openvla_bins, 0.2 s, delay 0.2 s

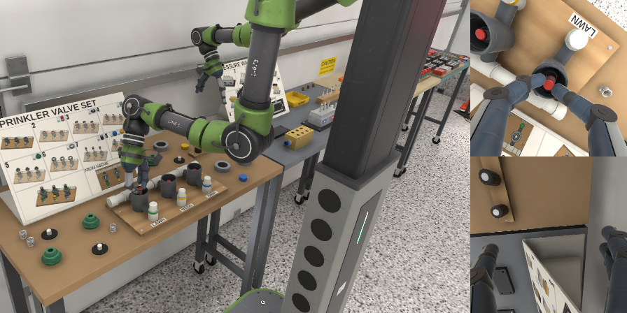R -98 -256 1648, -10 86 50, -73 -41 55, 126, tips 0 -75 146, 12 74 147, -12 74 147. L -289 90 1179, -2 81 59, -26 56 -78, 18, tips 0 12 145, 12 -13 148, -12 -33 147. Camera 792, 11 -86 -50

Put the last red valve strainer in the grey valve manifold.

128 128 128 128 128 128 255 128 128 128 128 128 128 128 128 128 128 128 128 128 128 128 72 128 134 131 128 127 127 128 128 128
